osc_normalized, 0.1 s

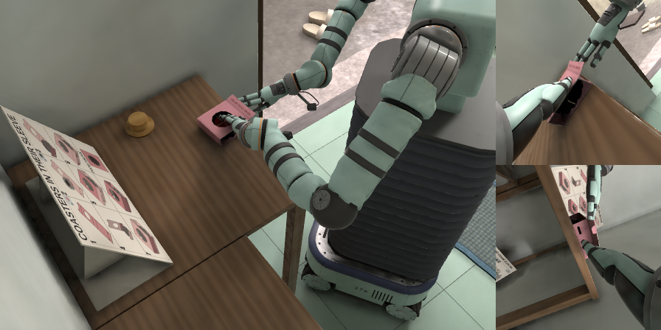R 451 54 770, 60 10 -79, 53 69 49, 26, tips 47 87 63, 22 121 81, 4 130 85. L 430 216 799, 17 -2 -99, -78 61 -14, 23, tips 39 -89 62, 23 -121 81, 4 -130 84. Base. Camera 63 1024 1906, 23 -55 -80, -93 -37 -2

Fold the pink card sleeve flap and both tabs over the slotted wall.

[0.001, 0.016, -0.006, 0.054, -0.020, 0.002, 0.37, 0.000, 0.000, 0.000, 0.000, 0.000, 0.000, 0.000, 0.000, 0.000, 0.000, 0.000, 0.000, 0.000, 0.000, 0.000, 0.40, 0.000, 0.000, 0.000, -0.003, 0.010, 0.010, 0.000, 0.010, 0.012, 0.000, 0.000, 0.000]
